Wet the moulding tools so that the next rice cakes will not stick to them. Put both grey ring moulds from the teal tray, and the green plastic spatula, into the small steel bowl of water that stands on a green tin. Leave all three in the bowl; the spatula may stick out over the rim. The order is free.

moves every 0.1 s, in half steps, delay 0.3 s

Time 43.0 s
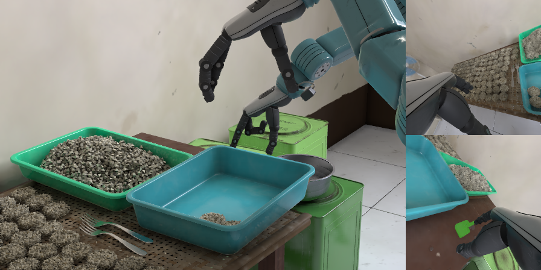C522 R525641597500600500402500522046t523514628i518607624m506542571e609572630 L512571474500600500599500513096t515512623i521394624m504394625e559561420

hold
Rt500503501i500498501
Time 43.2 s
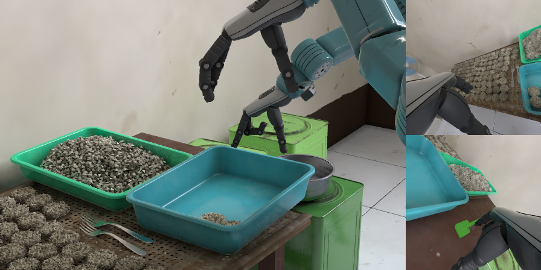C522 R525641597500600500402500522063t517496625i516605624m506542573e609572630 L512571474500600500599500513096t515512623i521394624m504394625e559561420

R494500502500494500500t500510501i500493501
R489500505500488500500t500511501i500488501
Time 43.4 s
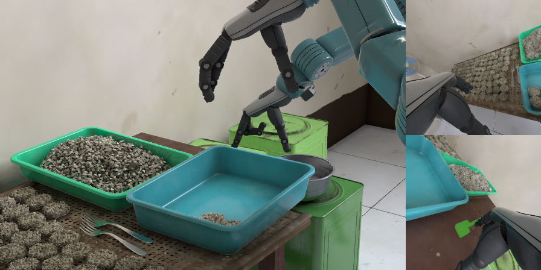C522 R525641597500600500402500522071t515488623i515605624m506544574e609572630 L512571474500600500599500513096t515512623i521394624m504394625e559561420

R482502505500478500500t500511500i500488499
R477502506500470500500t500509497i500488492
